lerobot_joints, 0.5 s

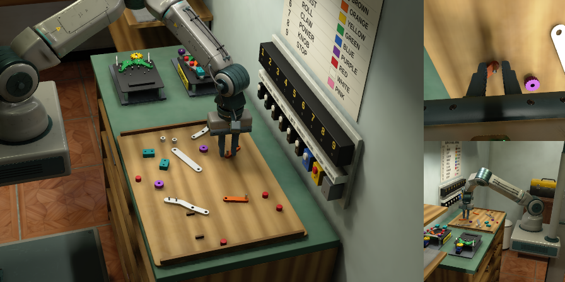R joints -20 62 -58 95 60 60 36, 584 -165 29, 0 0 -100, -100 9 0, 22. Torso joints 480. Base. Camera 126 -1375 1038, 26 76 -60, 95 -30 3
{"j1.pos": -19.6, "j2.pos": 61.6, "j3.pos": -58.1, "j4.pos": 95.3, "j5.pos": 60.3, "j6.pos": 59.6, "j7.pos": 35.9, "grip.pos": 20, "t1.pos": 480.3, "forward.pos": 0.0, "left.pos": 0.0, "turn_left.pos": 0.0}

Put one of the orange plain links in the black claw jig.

{"j1.pos": -19.6, "j2.pos": 61.6, "j3.pos": -58.1, "j4.pos": 95.3, "j5.pos": 60.3, "j6.pos": 59.5, "j7.pos": 35.9, "grip.pos": 0, "t1.pos": 480.3, "forward.pos": 0.0, "left.pos": 0.0, "turn_left.pos": 0.0}
